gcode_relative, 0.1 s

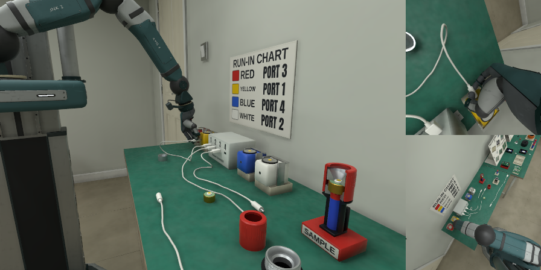R 108 588 844, 60 28 -74, -79 11 -60, 2, tips 18 34 106, 19 57 107, 7 45 62. Base. Camera 885 155 1060, -84 50 -21, 51 86 -1

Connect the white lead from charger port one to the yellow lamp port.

G91 G1 X0.0 Y0.0 Z0.0 A0.0 B0.0 C0.0 S0.0
M100 (thumb) 0.5 1.1 -0.6
M100 (index) 0.5 -1.0 -0.5
